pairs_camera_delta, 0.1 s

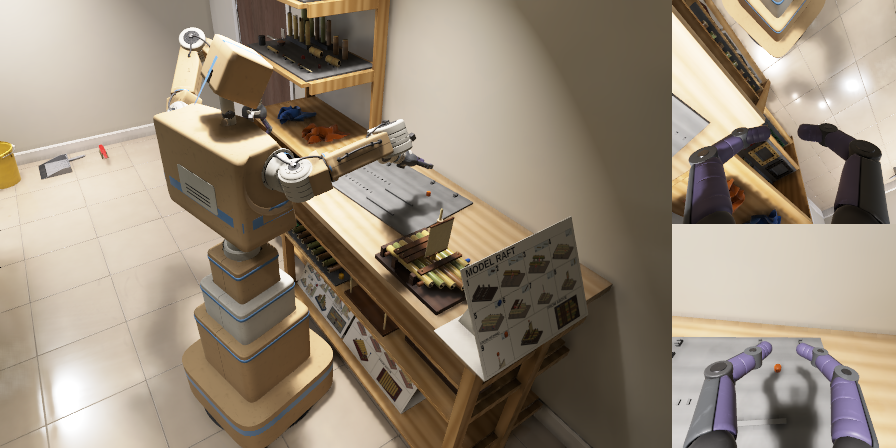R 330 -226 1692, 74 9 67, 56 47 -68, 28, tips 0 -22 146, 0 22 147. L -317 -334 1799, -8 79 61, -100 -5 -7, 28, tips 0 22 130, 0 -22 131. Base. Camera 1010, 1 -80 -60

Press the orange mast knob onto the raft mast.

R: position x=+15 y=+23 z=+41 rotation rx=+4.6 ry=+3.9 rz=-1.8 grip=-1 index index_x=+0 index_y=+0 index_z=+0 | L: position x=+0 y=+0 z=+0 rotation rx=-0.1 ry=+0.0 rz=+0.0 grip=+1 thumb thumb_x=+0 thumb_y=+0 thumb_z=+0 index index_x=+0 index_y=+0 index_z=+0 | base forward=+0 left=+0 turn_left=+0.0
